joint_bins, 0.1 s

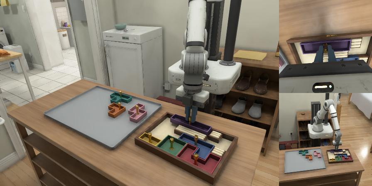R joints -21 32 118 0 30 26, 492 165 922, 0 0 -100, 8 100 0, 12. Torso joints 555. Base. Camera 1131 409 1378, -71 -54 -45, -58 81 -6

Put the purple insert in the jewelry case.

128 129 128 128 127 128 15 128 128 128 128
